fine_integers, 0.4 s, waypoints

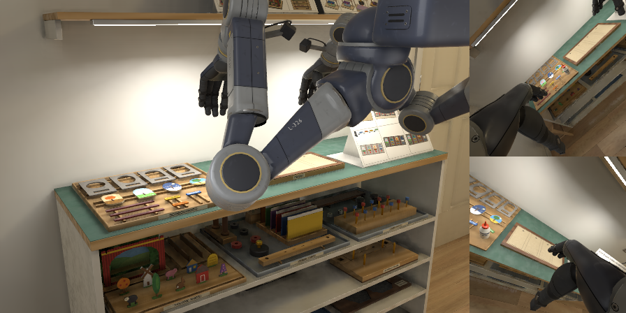R 548 32 1124, 0 0 -100, 100 0 0, 96, tips 15 -12 123, 21 106 124, 4 106 125, -13 107 122, -28 104 102. L 310 387 1162, 0 0 -100, -100 0 0, 96, tips 15 12 123, 21 -106 124, 4 -106 125, -13 -107 122, -28 -104 102. Base. Camera -544 732 1337, 89 -37 -28, -39 -92 -1
54802,3185,112361,22190,22206,-2,9600,1493,-1194,12309,2112,10562,12425,394,10616,12531,-1256,10666,12164,-2816,10434,10224,30984,38657,116160,22212,-22192,37,9600,1502,1200,12308,2111,-10566,12423,399,-10620,12530,-1255,-10690,12154,-2815,-10437,10222,0,0,0

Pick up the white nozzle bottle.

55172,3256,112145,22209,22219,-24,9600,1493,-1193,12310,2113,10562,12425,394,10616,12531,-1256,10666,12164,-2816,10434,10224,31352,38658,116061,22201,-22186,4,9600,1502,1200,12308,2111,-10567,12423,399,-10620,12530,-1255,-10690,12154,-2815,-10437,10222,5873,-273,324
